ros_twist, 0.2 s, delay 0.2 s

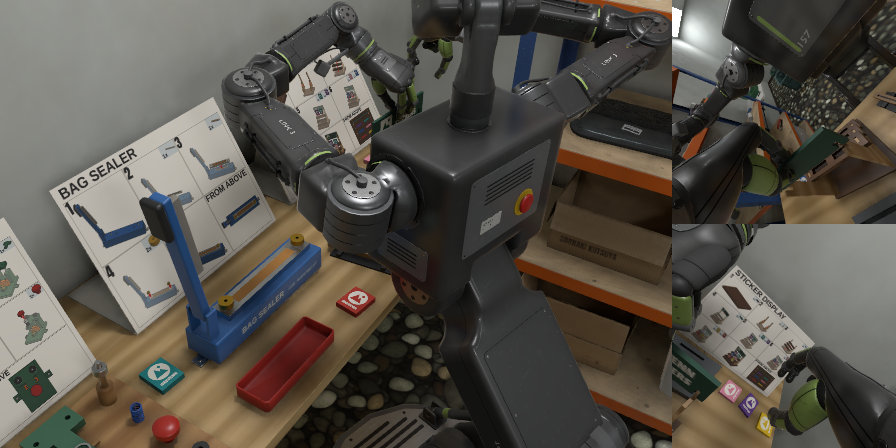R 397 -340 276, 24 -4 -97, 94 26 22, 45, tips 15 17 124, 24 77 125, 6 76 125, -10 40 66, -21 39 59. L 330 -183 249, 0 -36 -93, 97 21 -8, 1, tips 15 -38 125, 24 -52 126, 7 -54 125, -10 -43 56, -22 -41 51. Base. Camera -557 805 946, 59 -54 -60, -67 -74 0

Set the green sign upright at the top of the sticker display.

right_twist: {linear: {x: 0.000, y: 0.000, z: 0.000}, angular: {x: 0.00, y: 0.00, z: 0.00}}
right_gripper: {position: 0.044}
right_thumb: {thumb_x: 0.000, thumb_y: 0.000, thumb_z: 0.000}
right_index: {index_x: 0.000, index_y: 0.000, index_z: 0.000}
right_middle: {middle_x: 0.000, middle_y: 0.000, middle_z: 0.000}
right_ring: {ring_x: 0.000, ring_y: 0.000, ring_z: 0.000}
right_little: {little_x: 0.000, little_y: 0.000, little_z: 0.000}
left_twist: {linear: {x: 0.002, y: 0.004, z: -0.023}, angular: {x: 0.00, y: 0.00, z: 0.00}}
left_gripper: {position: 0.000}
left_thumb: {thumb_x: 0.000, thumb_y: 0.000, thumb_z: 0.000}
left_index: {index_x: 0.000, index_y: 0.000, index_z: 0.000}
left_middle: {middle_x: 0.000, middle_y: 0.000, middle_z: 0.000}
left_ring: {ring_x: 0.000, ring_y: 0.000, ring_z: 0.000}
left_little: {little_x: 0.000, little_y: 0.000, little_z: 0.000}
cmd_vel: {linear: {x: 0.000, y: 0.000}, angular: {z: 0.00}}
